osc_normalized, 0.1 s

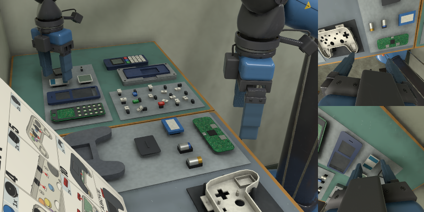R 613 -405 35, 0 0 -100, 40 -91 0, 56. L 494 116 111, 0 0 -100, -71 -71 0, 94. Camera 959 420 448, -56 -65 -51, -76 65 1

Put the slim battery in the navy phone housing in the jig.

[0.001, -0.001, -0.004, 0.000, 0.000, 0.100, -0.19, 0.000, 0.000, 0.000, 0.000, 0.000, 0.000, -1.00]
